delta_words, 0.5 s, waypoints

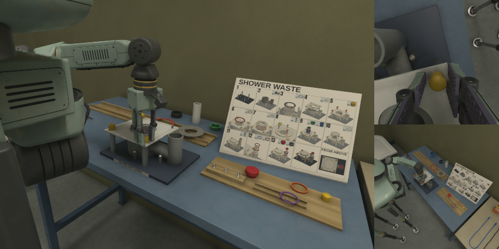R -105 288 598, 0 100 0, -72 0 -69, 31. Base. Camera 1252, 3 37 93, 100 -7 0

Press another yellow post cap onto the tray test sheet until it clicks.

R right 3 up 29 near 1 tipaway 0 open 1 B500500500
